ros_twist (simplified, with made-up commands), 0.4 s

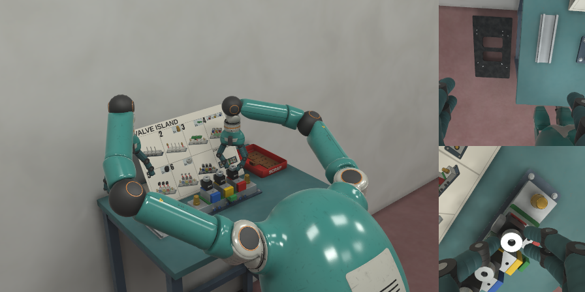R 530 -99 130, 0 1 -100, -77 -64 0, 27, tips 0 -23 145, 12 22 147, -12 21 146. L 470 346 261, 0 0 -100, 0 -100 0, 126, tips 0 75 145, 12 -74 147, -12 -74 147. Base. Camera -750 920 1007, 72 -54 -44, -61 -79 -3

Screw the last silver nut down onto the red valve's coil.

right_twist: {linear: {x: 0.000, y: 0.000, z: 0.000}, angular: {x: 0.00, y: 0.01, z: 0.04}}
right_gripper: {position: 0.021}
right_thumb: {thumb_x: 0.000, thumb_y: 0.012, thumb_z: 0.000}
right_index: {index_x: 0.000, index_y: -0.011, index_z: 0.000}
right_middle: {middle_x: 0.000, middle_y: -0.008, middle_z: 0.000}
left_twist: {linear: {x: 0.000, y: 0.000, z: 0.000}, angular: {x: 0.00, y: 0.00, z: 0.00}}
left_gripper: {position: 0.126}
left_thumb: {thumb_x: 0.000, thumb_y: 0.000, thumb_z: 0.000}
left_index: {index_x: 0.000, index_y: 0.000, index_z: 0.000}
left_middle: {middle_x: 0.000, middle_y: 0.000, middle_z: 0.000}
cmd_vel: {linear: {x: 0.000, y: 0.000}, angular: {z: 0.000}}
